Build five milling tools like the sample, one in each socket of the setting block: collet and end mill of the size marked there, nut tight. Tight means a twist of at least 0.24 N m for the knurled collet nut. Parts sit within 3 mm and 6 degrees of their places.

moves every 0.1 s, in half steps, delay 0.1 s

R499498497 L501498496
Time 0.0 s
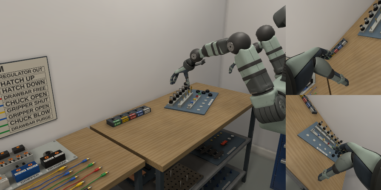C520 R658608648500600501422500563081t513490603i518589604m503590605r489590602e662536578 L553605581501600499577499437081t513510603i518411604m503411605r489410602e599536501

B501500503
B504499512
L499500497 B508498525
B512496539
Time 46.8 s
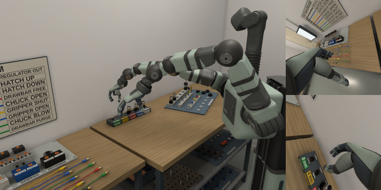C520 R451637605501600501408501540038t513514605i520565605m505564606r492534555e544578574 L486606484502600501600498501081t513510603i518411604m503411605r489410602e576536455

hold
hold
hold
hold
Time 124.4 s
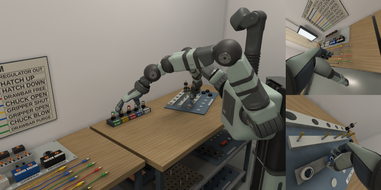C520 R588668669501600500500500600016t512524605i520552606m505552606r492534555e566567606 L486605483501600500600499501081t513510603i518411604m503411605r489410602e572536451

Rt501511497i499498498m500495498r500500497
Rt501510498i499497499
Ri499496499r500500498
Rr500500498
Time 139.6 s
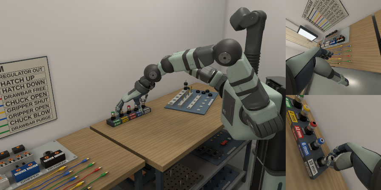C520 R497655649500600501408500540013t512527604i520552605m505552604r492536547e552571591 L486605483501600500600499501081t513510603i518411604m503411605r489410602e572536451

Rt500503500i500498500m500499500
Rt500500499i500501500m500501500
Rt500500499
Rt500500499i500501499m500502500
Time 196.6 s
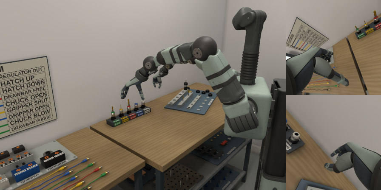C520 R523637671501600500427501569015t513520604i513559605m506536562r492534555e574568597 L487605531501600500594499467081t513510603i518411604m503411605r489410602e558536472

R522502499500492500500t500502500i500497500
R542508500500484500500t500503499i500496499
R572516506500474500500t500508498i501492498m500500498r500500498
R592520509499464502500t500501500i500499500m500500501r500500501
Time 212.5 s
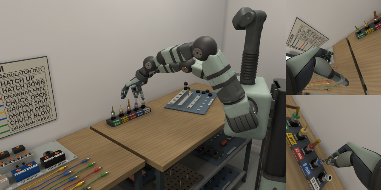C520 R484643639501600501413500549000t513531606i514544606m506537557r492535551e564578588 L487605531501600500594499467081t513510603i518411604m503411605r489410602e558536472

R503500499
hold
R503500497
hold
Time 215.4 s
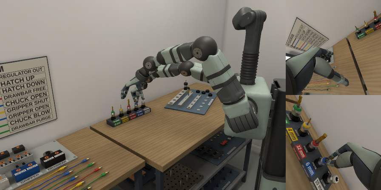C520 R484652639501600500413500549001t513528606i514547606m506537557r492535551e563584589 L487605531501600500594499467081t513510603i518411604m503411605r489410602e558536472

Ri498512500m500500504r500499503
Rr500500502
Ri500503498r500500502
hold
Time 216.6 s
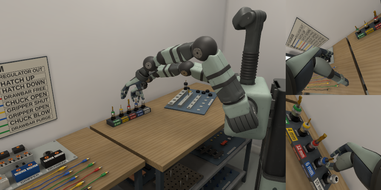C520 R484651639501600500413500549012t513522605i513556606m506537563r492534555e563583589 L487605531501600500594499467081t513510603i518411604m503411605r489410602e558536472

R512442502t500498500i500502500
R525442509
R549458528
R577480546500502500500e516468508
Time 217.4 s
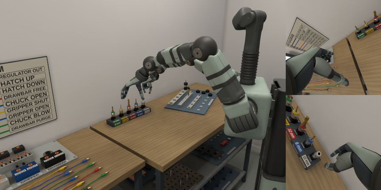C520 R507640654501600501413500550015t512520605i513558606m506537563r492534555e570569591 L487605531501600500594499467081t513510603i518411604m503411605r489410602e558536472

R611508569500502500500
R609506568
R610506567500502500500
R612508567
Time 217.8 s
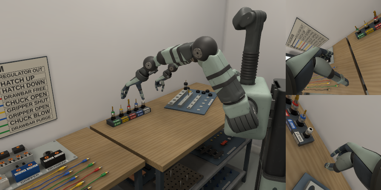C520 R530642670500600501414500551015t512520605i513558606m506537563r492534555e578566601 L487605531501600500594499467081t513510603i518411604m503411605r489410602e558536472

R611508569500502500500
R611506571500502500500
R611506569500502500500
R611508569500502500500
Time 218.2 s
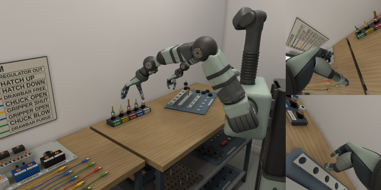C520 R556645687501600500415500553015t512520605i513558606m506537563r492534555e594569616 L487605531501600500594499467081t513510603i518411604m503411605r489410602e558536472

R611508569500502500500
R608508568
R601510563500502500500
R587516554
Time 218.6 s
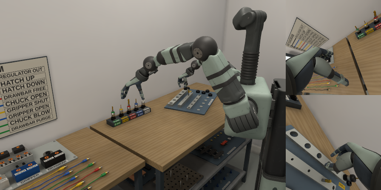C520 R576647700501600500415501553015t512520605i513558606m506537563r492534555e608576625 L487605531501600500594499467081t513510603i518411604m503411605r489410602e558536472

R563532537
R541546521502502501500
R517544506
R505536498
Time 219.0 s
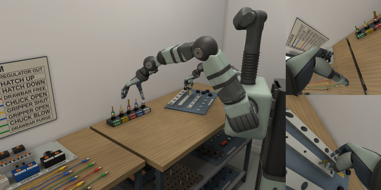C520 R588654708501600500416501554015t512520605i513558606m506537563r492534555e622591631 L487605531501600500594499467081t513510603i518411604m503411605r489410602e558536472

R500520494
hold
hold
hold
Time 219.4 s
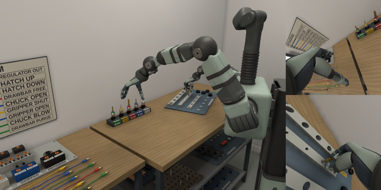C520 R588658708501600500416501555015t512520605i513558606m506537563r492534555e623594631 L487605531501600500594499467081t513510603i518411604m503411605r489410602e558536472

hold
hold
R496496492
hold
hold
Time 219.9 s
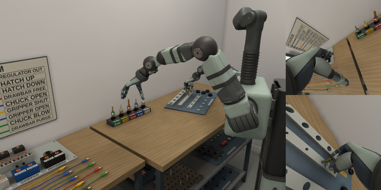C520 R587658707501600500416500554015t512520605i513558606m506537563r492534555e623594631 L487605531501600500594499467081t513510603i518411604m503411605r489410602e558536472

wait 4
R503506492
R505514493
hold
R504502495
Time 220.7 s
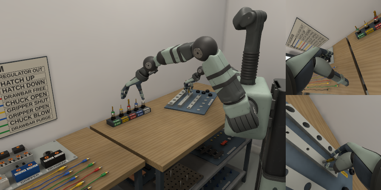C520 R588660707501600500416501555015t512520605i513558606m506537563r492534555e622594631 L487605531501600500594499467081t513510603i518411604m503411605r489410602e558536472

R502498494
hold
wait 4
Rt500506500i500495500
Rt500507500i500494500
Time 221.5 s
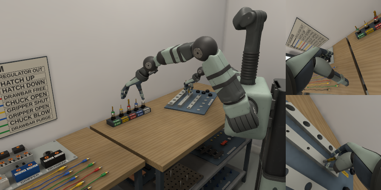C520 R588661707501600500416501555015t512520605i513558606m506537563r492534555e623595631 L487605531501600500594499467081t513510603i518411604m503411605r489410602e558536472

Rt500507500i500494500
Rt500507500i501493500
Rt500506500i501494500
Rt500507500i501493500
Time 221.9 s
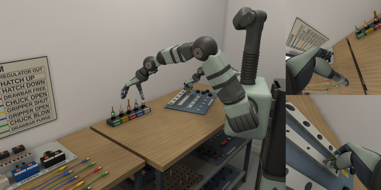C520 R588661707501600500416501555004t513528605i513551606m506537563r492534555e623595631 L487605531501600500594499467081t513510603i518411604m503411605r489410602e558536472

Rt500504499i500496499
Rt501508497i501492497m500499498r500500499
Rt501509496i502491496m500500497r500500497
Ri501494497
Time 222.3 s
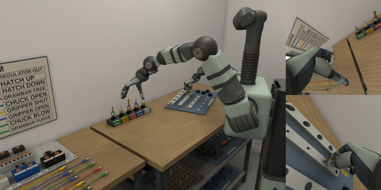C520 R588661707501600500416500555000t512529606i513547606m506537562r492534555e623595631 L487605531501600500594499467081t513510603i518411604m503411605r489410602e558536472

R502494494m500500497r500500498
R502486494i501493497r500500498
R500480494
R500480494m500500497r500500498
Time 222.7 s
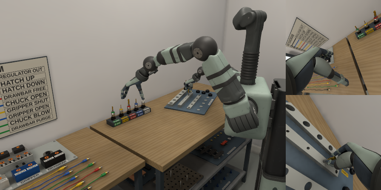C520 R588660707501600500416501555000t512531604i513549606m506537558r492534552e623594631 L487605531501600500594499467081t513510603i518411604m503411605r489410602e558536472

R500484494
Rt502507498r500501498
Ri501491497m500500498
hold
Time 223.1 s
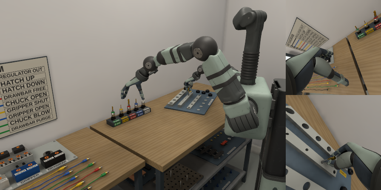C520 R588657707501600500416500555000t512531604i513549606m506537556r492534550e622593631 L487605531501600500594499467081t513510603i518411604m503411605r489410602e558536472

hold
Rr500501499
hold
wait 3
R502476494
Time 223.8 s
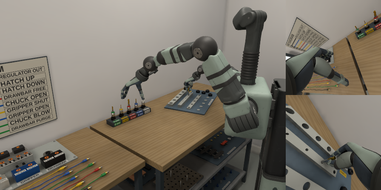C520 R588657707501600500416501555000t512531605i513548606m506537554r492536548e622593631 L487605531501600500594499467081t513510603i518411604m503411605r489410602e558536472

R500456494
R486444485
R470446472500498500500
R439456455500496500500
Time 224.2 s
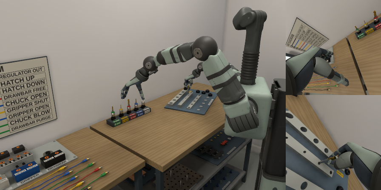C520 R586649706501600500416500554000t513531605i513548606m506537554r492536548e619584629 L487605531501600500594499467081t513510603i518411604m503411605r489410602e558536472

R417472441500496500500
R399480430501496498500
R394484427501496498500e405460451
R391484425500494500500e412472448
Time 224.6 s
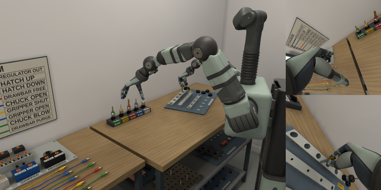C520 R570644696501600500415501552000t513531605i513548606m506537554r492536548e605574623 L487605531501600500594499467081t513510603i518411604m503411605r489410602e558536472

R393484426500494500500
R393484426500494500500
R393484426500494500500
R390484427500494500500
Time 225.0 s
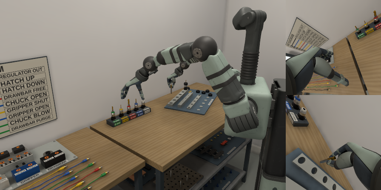C520 R547641681501600501413501549000t513531605i513548606m506537554r492536548e589568612 L487605531501600500594499467081t513510603i518411604m503411605r489410602e558536472

R390484427500494500500
R390484427500494500500
R393484426500494500500
R394484428
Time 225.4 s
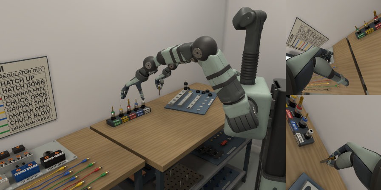C520 R524639666501600500411501545000t513531605i513548606m506537554r492536548e578567601 L487605531501600500594499467081t513510603i518411604m503411605r489410602e558536472

R396484429502494501500
R409490438
R430498452499496502500
R459510471
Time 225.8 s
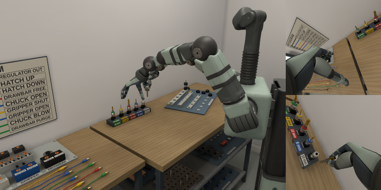C520 R502636652501600501409501541000t513531605i513548606m506537554r492536548e571570595 L487605531501600500594499467081t513510603i518411604m503411605r489410602e558536472

R486518486
R498512495
hold
hold
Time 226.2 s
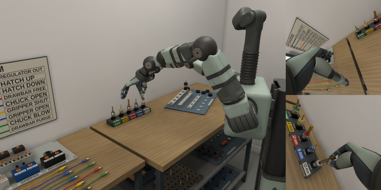C520 R496639649501600500409501541000t513531605i513548606m506537554r492536548e569574594 L487605531501600500594499467081t513510603i518411604m503411605r489410602e558536472

R504498495
hold
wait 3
R503498499
R504498499
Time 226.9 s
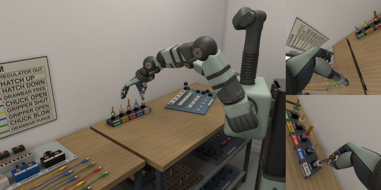C520 R496639649500600500409500541000t513531605i513548606m506537554r492536548e569574594 L487605531501600500594499467081t513510603i518411604m503411605r489410602e558536472

hold
hold
hold
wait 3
R503502497
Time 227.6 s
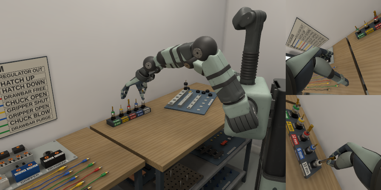C520 R496640649500600500409500541000t513531605i513548606m506537554r492536548e569574595 L487605531501600500594499467081t513510603i518411604m503411605r489410602e558536472

R504506495
hold
hold
R503498497
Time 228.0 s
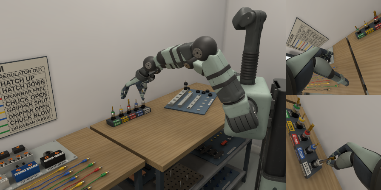C520 R497641649500600500409500541000t513531605i513548606m506537554r492536548e569574594 L487605531501600500594499467081t513510603i518411604m503411605r489410602e558536472

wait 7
R501500498
hold
R503502499
R501500498
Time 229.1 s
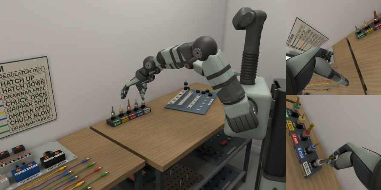C520 R497641649501600500409500541000t513531605i513548606m506537554r492536548e569575595 L487605531501600500594499467081t513510603i518411604m503411605r489410602e558536472

R501500498
R501500496
hold
hold
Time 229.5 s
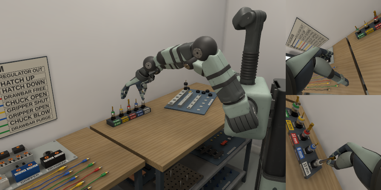C520 R496642650500600500409500541000t513531605i513548606m506537554r492536548e569575595 L487605531501600500594499467081t513510603i518411604m503411605r489410602e558536472

R503498497
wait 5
R504504495
R504510495
R504518495
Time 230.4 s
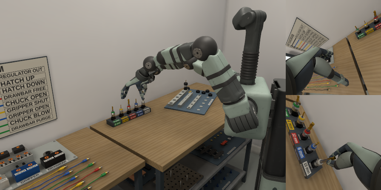C520 R497643650500600500409500541000t513531605i513548606m506537554r492536548e569575595 L487605531501600500594499467081t513510603i518411604m503411605r489410602e558536472

R502522494
R502524494
R502522494
hold
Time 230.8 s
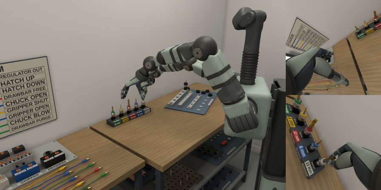C520 R497648649500600500409500541000t513531605i513548606m506537554r492536548e568577595 L487605531501600500594499467081t513510603i518411604m503411605r489410602e558536472

R503502497
hold
hold
R501498496t501505499i501493498
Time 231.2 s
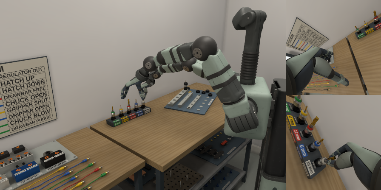C520 R497649649500600500409500541000t513531605i513548606m506537554r492536548e568578595 L487605531501600500594499467081t513510603i518411604m503411605r489410602e558536472

Rt500502499i500498499
Rt500500499i500501500
Rt500500499
Rt500499500i500501500
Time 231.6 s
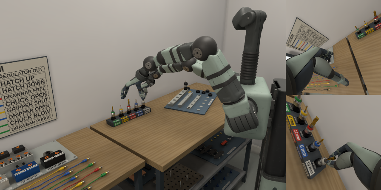C520 R496649649500600500409500541001t512529604i513550606m506537554r492536548e568578595 L487605531501600500594499467081t513510603i518411604m503411605r489410602e558536472

Ri500501500
Rt500497501i499503500
Rt500494500i499506500m500500502r500499502
Rt500493500i499508500m500500503r500499504
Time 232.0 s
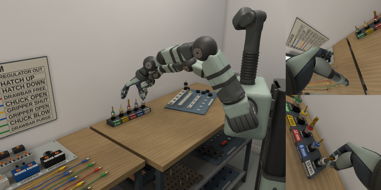C520 R497649649500600500409500541005t512527605i513552606m506537554r492536548e568578595 L487605531501600500594499467081t513510603i518411604m503411605r489410602e558536472

Ri500505500r500499505
Rr500499504
Rm499500502r500499503
hold
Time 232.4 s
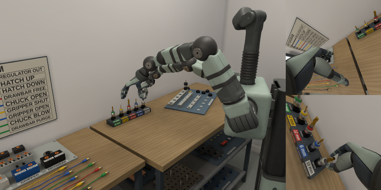C520 R497649649500600500409500541014t512521605i513558606m506537558r492534554e568578595 L487605531501600500594499467081t513510603i518411604m503411605r489410602e558536472

Rm500500502r500500501
Rm500500502
Rm500500502
Rm500500502
Rm500500502
hold
R503496497
R503484497
R501470496
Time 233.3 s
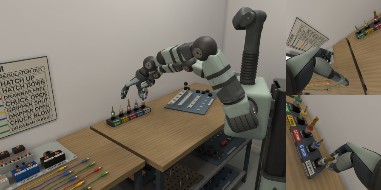C520 R497649649500600500409500541014t512521605i513558606m505537562r492534555e568578595 L487605531501600500594499467081t513510603i518411604m503411605r489410602e558536472

R502454494
R504446495
R503452497
R503466497
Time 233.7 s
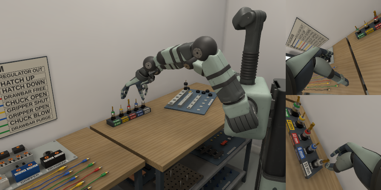C520 R497641649500600500409500541014t512521605i513558606m505537562r492534555e569574595 L487605531501600500594499467081t513510603i518411604m503411605r489410602e558536472

R501484496
hold
hold
R503498497
